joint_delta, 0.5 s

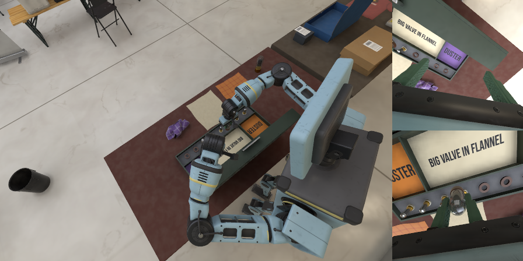R joints 111 30 -109 97 -85 75 -91, 477 -140 975, -1 -1 -100, 40 92 -1, 29. L joints 109 37 -65 109 104 -115 76, 397 170 1201, 0 0 -100, 0 100 0, 110. Torso joints 493. Base. Camera 265 395 2036, 31 -34 -89, -84 -54 -9

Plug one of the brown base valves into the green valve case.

R418341516231505484372495 L501500501500501500501500 B500500500
